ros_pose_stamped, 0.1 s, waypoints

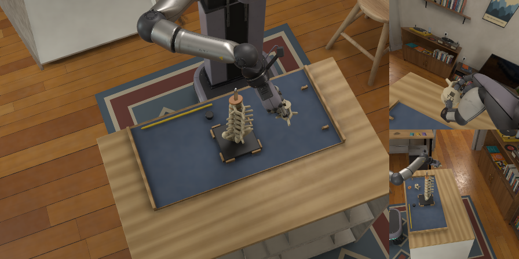R 563 -98 1122, 6 45 -89, 99 -13 0, 14, tips 15 21 91, 16 58 92, 5 38 53, -8 36 47. Base. Camera 1182 -480 2475, -43 8 -90, 33 94 -7
pose: {position: {x: 0.5628, y: -0.0984, z: 1.1215}, orientation: {x: -0.732, y: -0.640, z: -0.174, w: 0.153}}
gripper: {position: 0.0142}
thumb: {thumb_x: 0.0150, thumb_y: 0.0212, thumb_z: 0.0910}
index: {index_x: 0.0160, index_y: 0.0583, index_z: 0.0920}
middle: {middle_x: 0.0053, middle_y: 0.0377, middle_z: 0.0527}
ring: {ring_x: -0.0084, ring_y: 0.0363, ring_z: 0.0469}
base: {forward: 0.0000, left: 0.0000, turn_left: 0.000}

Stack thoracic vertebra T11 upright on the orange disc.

pose: {position: {x: 0.5079, y: -0.1586, z: 1.1771}, orientation: {x: -0.677, y: -0.698, z: -0.160, w: 0.168}}
gripper: {position: 0.0000}
thumb: {thumb_x: 0.0170, thumb_y: 0.0410, thumb_z: 0.0806}
index: {index_x: 0.0180, index_y: 0.0382, index_z: 0.0808}
middle: {middle_x: 0.0052, middle_y: 0.0372, middle_z: 0.0534}
ring: {ring_x: -0.0084, ring_y: 0.0364, ring_z: 0.0469}
base: {forward: 0.0001, left: -0.0001, turn_left: 0.000}
